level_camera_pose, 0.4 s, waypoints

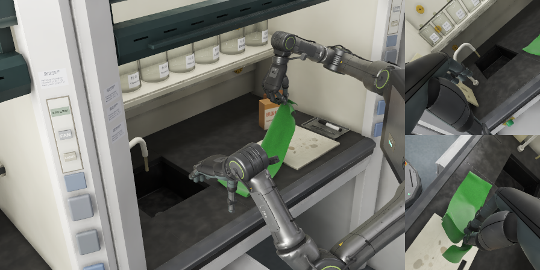R 295 818 1784, 33 90 29, -67 44 -60, 0, tips 18 46 150, 25 61 150, 4 60 150, -15 58 145, -33 60 130. L 7 773 1096, -14 97 20, 50 25 -83, 114, tips 18 13 147, 25 -124 148, 5 -125 149, -15 -125 145, -33 -123 122. Camera 1117, -2 47 88, 100 5 0
R574704696533590529433544440000t500500500i500500500m500500500r500500500l500500500 L502693524486597520550525417114t500500500i500500500m500500500r500500500l500500500

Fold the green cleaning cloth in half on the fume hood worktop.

R581707703539584538440554441000t501519494i500493497m501496498l500501499
